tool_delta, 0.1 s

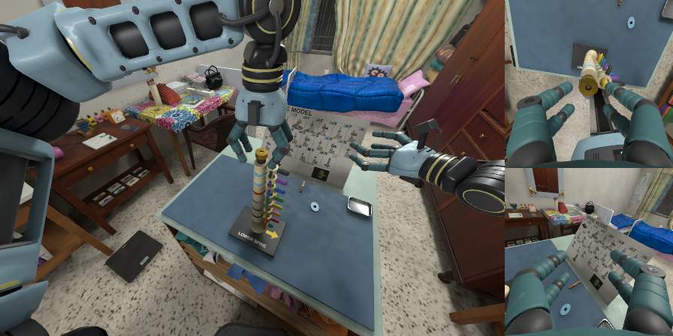R 303 263 367, -37 27 89, 89 -17 42, 59, tips 19 -38 131, 19 38 131, -19 38 131, -19 -38 131. L 15 217 273, 0 100 0, 95 0 -31, 44, tips 19 30 131, 19 -30 131, -19 -30 131, -19 29 131. Base. Camera 582, 0 68 73, 100 0 0

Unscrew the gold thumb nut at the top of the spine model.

R500500500500500500499t500500500i500500500m500500500r500500500 L504489500500500577501i500500500m500500500r500500500 B500500500
